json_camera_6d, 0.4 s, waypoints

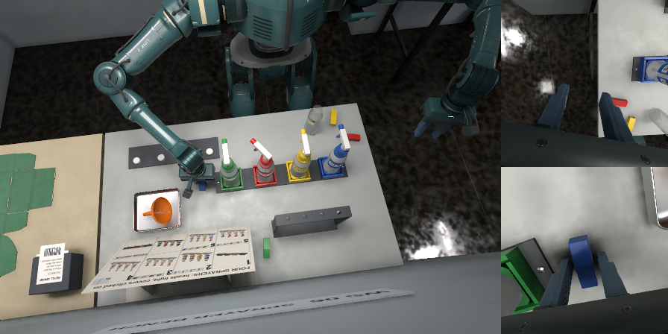R -173 50 1054, 1 34 94, -100 1 1, 34. L 509 -98 844, 0 47 88, -99 -12 6, 40. Base. Camera 1021, -1 -34 -94
{"right": {"position": [-0.173, 0.050, 1.054], "rotation": [0.007, 0.941, -0.338, -1.000, 0.011, 0.011], "gripper": 0.034}, "left": {"position": [0.509, -0.098, 0.844], "rotation": [-0.132, 0.875, -0.465, -0.991, -0.119, 0.059], "gripper": 0.040}, "base": [0.000, 0.000, 0.000]}

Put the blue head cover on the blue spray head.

{"right": {"position": [-0.173, 0.050, 1.056], "rotation": [0.001, 0.941, -0.339, -1.000, 0.006, 0.013], "gripper": 0.034}, "left": {"position": [0.509, -0.098, 0.844], "rotation": [-0.129, 0.872, -0.472, -0.992, -0.117, 0.056], "gripper": 0.040}, "base": [0.000, 0.000, 0.000]}
